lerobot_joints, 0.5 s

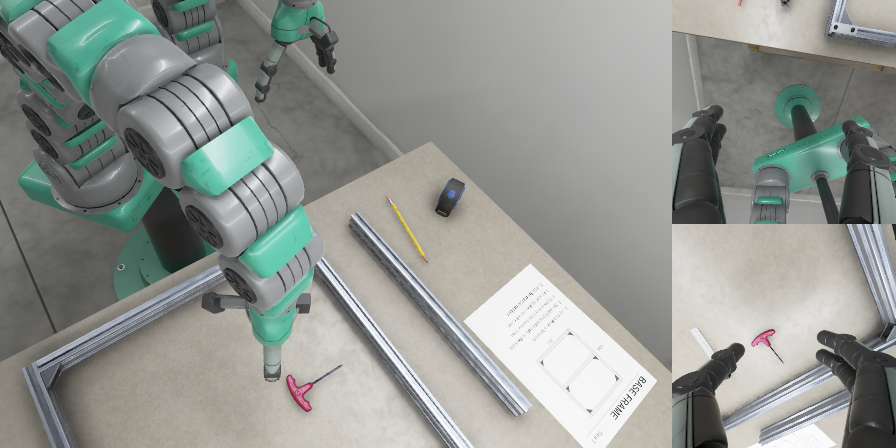R joints 17 9 7 17 -13 29 -135, 561 -466 144, -1 1 -100, -38 92 1, 80, tips 0 -53 146, 12 44 145, -12 44 145. L joints -30 3 -3 19 6 32 91, 433 -50 248, 0 0 -100, -51 -86 0, 126, tips 0 75 145, 12 -74 147, -12 -74 147. Camera 652 -673 786, -9 55 -83, 94 31 11
{"right_j1.pos": 16.6, "right_j2.pos": 9.0, "right_j3.pos": 7.2, "right_j4.pos": 16.8, "right_j5.pos": -12.6, "right_j6.pos": 28.7, "right_j7.pos": -134.5, "right_grip.pos": 63, "right_thumb_x.pos": 0.0, "right_thumb_y.pos": -53.2, "right_thumb_z.pos": 145.8, "right_index_x.pos": 11.5, "right_index_y.pos": 43.7, "right_index_z.pos": 145.3, "right_middle_x.pos": -11.5, "right_middle_y.pos": 43.7, "right_middle_z.pos": 145.3, "left_j1.pos": -30.2, "left_j2.pos": 3.4, "left_j3.pos": -2.9, "left_j4.pos": 18.7, "left_j5.pos": 5.7, "left_j6.pos": 31.5, "left_j7.pos": 91.1, "left_grip.pos": 100, "left_thumb_x.pos": 0.0, "left_thumb_y.pos": 75.2, "left_thumb_z.pos": 145.4, "left_index_x.pos": 11.5, "left_index_y.pos": -74.1, "left_index_z.pos": 146.5, "left_middle_x.pos": -11.5, "left_middle_y.pos": -74.1, "left_middle_z.pos": 146.5}

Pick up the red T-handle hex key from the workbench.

{"right_j1.pos": 10.3, "right_j2.pos": 13.3, "right_j3.pos": 9.0, "right_j4.pos": 14.3, "right_j5.pos": -14.1, "right_j6.pos": 27.3, "right_j7.pos": -160.5, "right_grip.pos": 34, "right_thumb_x.pos": 0.0, "right_thumb_y.pos": -35.9, "right_thumb_z.pos": 132.5, "right_index_x.pos": 11.5, "right_index_y.pos": 21.1, "right_index_z.pos": 130.4, "right_middle_x.pos": -11.5, "right_middle_y.pos": 21.1, "right_middle_z.pos": 130.4, "left_j1.pos": -30.1, "left_j2.pos": 3.4, "left_j3.pos": -2.9, "left_j4.pos": 18.7, "left_j5.pos": 5.7, "left_j6.pos": 31.6, "left_j7.pos": 91.1, "left_grip.pos": 100, "left_thumb_x.pos": 0.0, "left_thumb_y.pos": 75.2, "left_thumb_z.pos": 145.4, "left_index_x.pos": 11.5, "left_index_y.pos": -74.1, "left_index_z.pos": 146.5, "left_middle_x.pos": -11.5, "left_middle_y.pos": -74.1, "left_middle_z.pos": 146.5}
